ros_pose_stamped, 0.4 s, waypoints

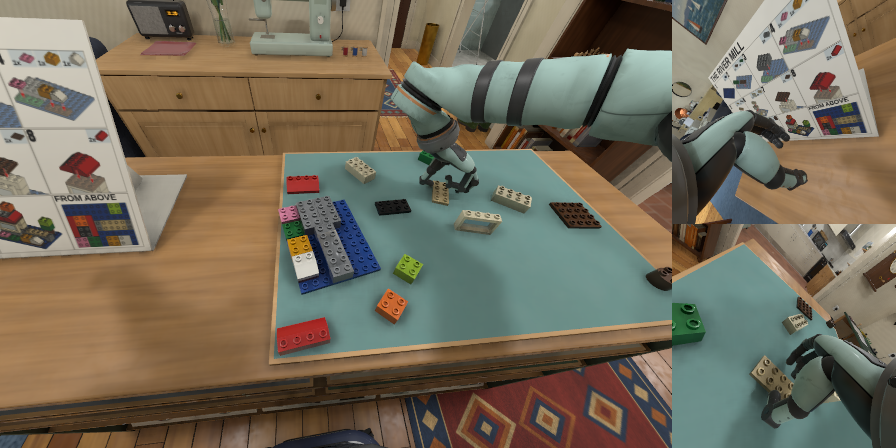R 584 -297 19, 0 0 -100, -41 -91 0, 27, tips 13 12 91, 13 66 91, 5 37 62. L 437 321 151, 0 0 -100, -77 -64 0, 44, tips 12 -11 104, 18 -67 105, 3 -67 105. Base. Head -9 32. Camera 251 -13 347, 63 -13 -77, -14 -99 5
right_pose: {position: {x: 0.5841, y: -0.2967, z: 0.0193}, orientation: {x: -0.978, y: 0.209, z: 0.000, w: 0.001}}
right_gripper: {position: 0.0269}
right_thumb: {thumb_x: 0.0131, thumb_y: 0.0120, thumb_z: 0.0908}
right_index: {index_x: 0.0131, index_y: 0.0665, index_z: 0.0913}
right_middle: {middle_x: 0.0050, middle_y: 0.0366, middle_z: 0.0624}
left_pose: {position: {x: 0.4370, y: 0.3207, z: 0.1514}, orientation: {x: 0.905, y: -0.425, z: 0.000, w: 0.001}}
left_gripper: {position: 0.0441}
left_thumb: {thumb_x: 0.0121, thumb_y: -0.0105, thumb_z: 0.1045}
left_index: {index_x: 0.0181, index_y: -0.0675, index_z: 0.1054}
left_middle: {middle_x: 0.0031, middle_y: -0.0671, middle_z: 0.1051}
base: {forward: 0.0000, left: 0.0000, turn_left: 0.000}
head: {pan: -0.149, tilt: 0.551}

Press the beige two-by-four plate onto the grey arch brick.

right_pose: {position: {x: 0.5846, y: -0.2947, z: 0.0109}, orientation: {x: -0.979, y: 0.204, z: -0.001, w: 0.001}}
right_gripper: {position: 0.0270}
right_thumb: {thumb_x: 0.0131, thumb_y: 0.0112, thumb_z: 0.0907}
right_index: {index_x: 0.0128, index_y: 0.0670, index_z: 0.0915}
right_middle: {middle_x: 0.0049, middle_y: 0.0364, middle_z: 0.0632}
left_pose: {position: {x: 0.4370, y: 0.3210, z: 0.1513}, orientation: {x: 0.905, y: -0.424, z: 0.003, w: 0.002}}
left_gripper: {position: 0.0442}
left_thumb: {thumb_x: 0.0121, thumb_y: -0.0106, thumb_z: 0.1045}
left_index: {index_x: 0.0181, index_y: -0.0676, index_z: 0.1054}
left_middle: {middle_x: 0.0031, middle_y: -0.0672, middle_z: 0.1050}
base: {forward: 0.0004, left: 0.0007, turn_left: -0.001}
